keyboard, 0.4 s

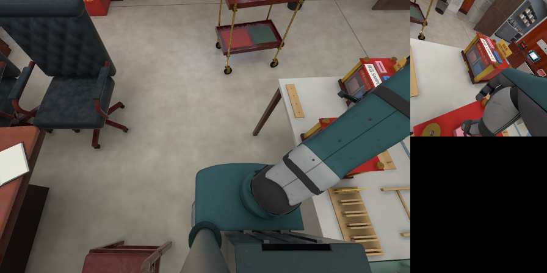R 618 665 408, 1 100 -2, 79 0 61, 28, tips 15 17 124, 15 76 125, 7 43 74. Base. Head 0 66. Camera 1716, 0 91 41, 100 0 0

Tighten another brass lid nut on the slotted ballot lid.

> d77 f13 w1 e4
